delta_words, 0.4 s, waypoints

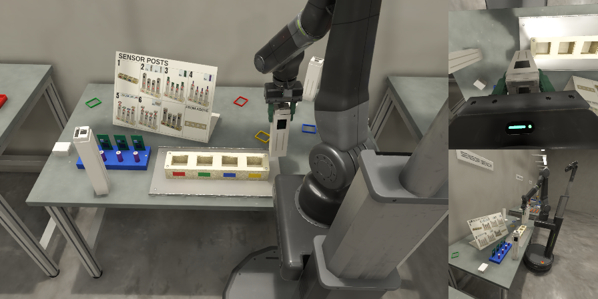R 195 681 810, 6 100 -5, -100 5 -5, 55. Base. Camera 926, 1 72 70, 100 -2 0

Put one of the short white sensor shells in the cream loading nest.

R left 162 down 10 near 9 tipnear 4 cw 4 tipright 3 close 11
